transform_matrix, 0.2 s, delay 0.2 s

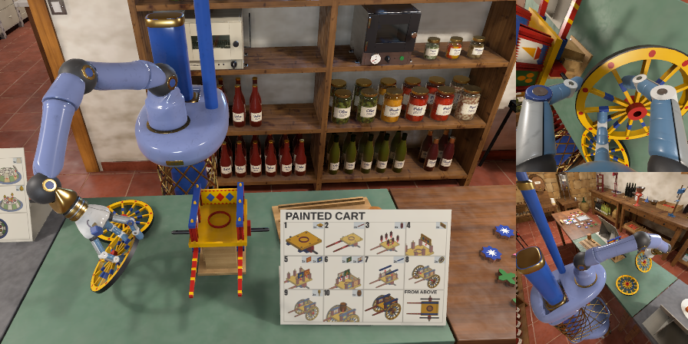R 613 -27 156, -1 63 -78, 9 -78 -62, 63, tips 0 -38 146, 35 20 146, -34 20 146. Base. Camera 1360 317 937, -80 1 -60, 2 100 -2
matrix: 0.996 0.092 -0.007 0.613 0.076 -0.777 0.625 -0.027 0.052 -0.623 -0.780 0.156; gripper: 0.063; thumb: 0.000 -0.038 0.146; index: 0.035 0.020 0.146; middle: -0.034 0.020 0.146
base: 0.000 0.000 0.000

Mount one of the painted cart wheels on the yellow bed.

matrix: 0.998 0.054 -0.016 0.602 0.042 -0.535 0.844 0.002 0.037 -0.843 -0.537 0.201; gripper: 0.048; thumb: 0.000 -0.010 0.136; index: 0.000 0.000 0.129; middle: 0.000 0.001 0.130
